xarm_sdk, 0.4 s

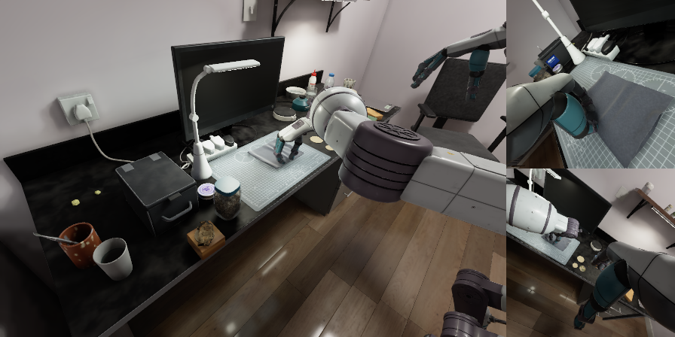R 570 -109 336, 0 0 -100, 100 0 0, 119, tips 21 -14 152, 30 130 154, 6 130 155. L 901 149 25, 0 0 -100, -38 -92 0, 22, tips 21 -36 153, 30 -79 154, 6 -79 155. Camera 499 785 530, 53 -59 -61, -71 -70 6
right.set_servo_cartesian([570.5, -108.7, 335.6, 180.0, 0.0, 90.0])
right.set_gripper_position(850)
right.move_thumb(21.3, -13.6, 151.9)
right.move_index(29.9, 129.6, 153.6)
right.move_middle(5.7, 130.2, 154.5)
left.set_servo_cartesian([900.6, 148.6, 24.9, 179.9, 0.0, -22.5])
left.set_gripper_position(160)
left.move_thumb(21.5, -36.2, 153.3)
left.move_index(29.7, -78.9, 154.3)
left.move_middle(6.0, -79.2, 154.5)

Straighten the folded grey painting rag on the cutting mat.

right.set_servo_cartesian([570.4, -108.7, 335.6, 180.0, 0.0, 90.0])
left.set_servo_cartesian([914.4, 164.4, 54.7, 179.9, -0.1, -17.5])
left.set_gripper_position(163)
left.move_thumb(21.3, -36.2, 152.6)
left.move_index(29.8, -79.6, 154.4)
